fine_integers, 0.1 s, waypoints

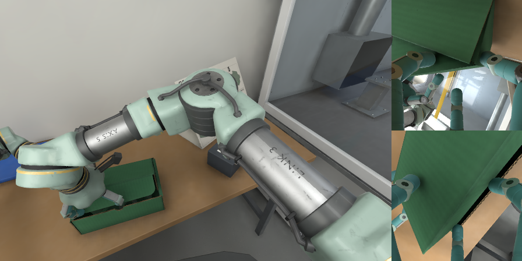R 433 200 113, 35 5 -94, -93 -14 -35, 94, tips 0 -60 146, 46 27 146, -45 28 146. L 532 276 98, -32 -86 -41, 70 8 -71, 65, tips 0 42 147, 34 -20 147, -35 -20 147. Base. Camera 112 -11 567, 77 -13 -63, -17 -99 0
43252,20045,11273,-21614,18571,-3353,9443,0,-6004,14649,4562,2718,14599,-4467,2760,14607,53192,27648,9768,12313,21756,-15980,6478,0,4157,14679,3417,-2010,14668,-3460,-1997,14652,0,0,0

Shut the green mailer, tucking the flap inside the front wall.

42783,20061,10480,-21495,18488,-3475,5426,0,-3728,14450,2224,1249,14153,-2193,1257,14156,53146,27584,9787,12308,21748,-16014,6196,0,3663,14613,3371,-1953,14671,-3402,-1962,14654,-58,-36,-1
